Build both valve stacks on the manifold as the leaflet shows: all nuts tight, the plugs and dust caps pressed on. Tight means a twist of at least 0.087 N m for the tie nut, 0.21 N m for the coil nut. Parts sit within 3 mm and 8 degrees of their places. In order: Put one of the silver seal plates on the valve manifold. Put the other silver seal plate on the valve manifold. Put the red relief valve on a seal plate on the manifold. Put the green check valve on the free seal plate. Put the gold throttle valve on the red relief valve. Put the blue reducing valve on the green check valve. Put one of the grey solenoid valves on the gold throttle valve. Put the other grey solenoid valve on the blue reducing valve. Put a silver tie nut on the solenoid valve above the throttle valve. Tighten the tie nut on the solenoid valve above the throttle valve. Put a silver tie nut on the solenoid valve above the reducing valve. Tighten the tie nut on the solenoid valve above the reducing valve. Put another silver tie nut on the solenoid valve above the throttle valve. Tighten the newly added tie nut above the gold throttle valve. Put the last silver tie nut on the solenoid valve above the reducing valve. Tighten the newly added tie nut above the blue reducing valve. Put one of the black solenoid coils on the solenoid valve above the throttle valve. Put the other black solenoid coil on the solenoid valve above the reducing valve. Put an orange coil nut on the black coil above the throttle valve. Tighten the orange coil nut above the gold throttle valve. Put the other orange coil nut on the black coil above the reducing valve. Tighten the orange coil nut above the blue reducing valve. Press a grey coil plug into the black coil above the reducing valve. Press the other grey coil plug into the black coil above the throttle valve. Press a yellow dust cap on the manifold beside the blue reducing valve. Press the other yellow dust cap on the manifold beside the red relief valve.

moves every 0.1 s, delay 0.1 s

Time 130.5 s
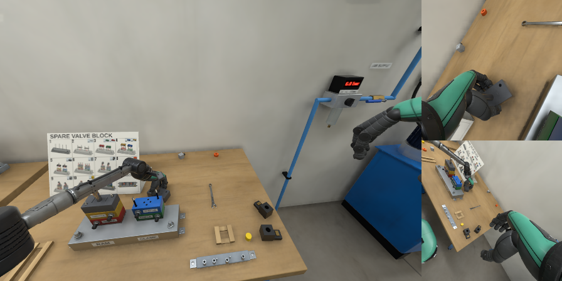C532 R575538296500600500441500581062t515508624i521585625m504585625r487585622l472588609e627536217 L439644365492598481464479409041t516481624i520425626m504425626r488426622l473429609e408567276

L513458505500497500500
L524445506500495500500t501466489i500520495m501512497e500478509
L533441507500493500500e506476513
L536442508500492501500t500467489l501501500e511476515
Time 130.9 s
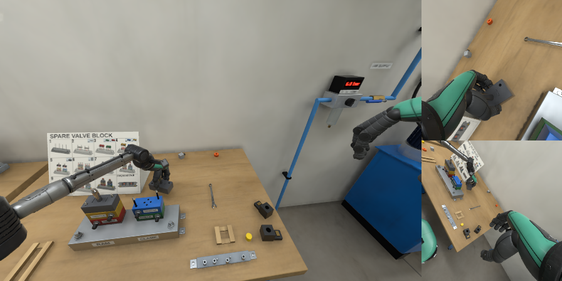C532 R575538296500600500441500580062t515508624i521585625m504585625r487585622l472588609e627536217 L447625368494598481470480407041t517481624i521425626m504425626r487426622l472429609e407560279

L538444508499492500500i500519495e516478515
L536445508499492500500t500468490e519477515
L532450506500492500500e519478514
L527458505500494501500e519482511
